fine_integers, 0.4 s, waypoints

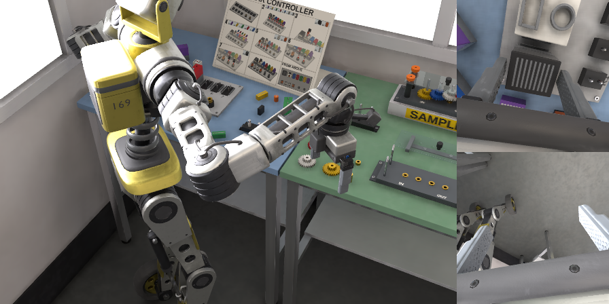R 290 -475 352, 0 0 -100, 0 -100 0, 110. L 186 567 67, 13 -16 -98, -78 -63 0, 65. Base. Camera -230 -1254 1232, 26 70 -67, 92 -38 -4
29025,-47518,35189,31413,7,1,11000,18597,56738,6733,27408,-13053,2887,6464,0,0,0

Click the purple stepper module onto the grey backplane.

29020,-47530,35183,31413,4,1,11000,20703,57801,10828,29969,-7245,2543,7264,8,6,-2
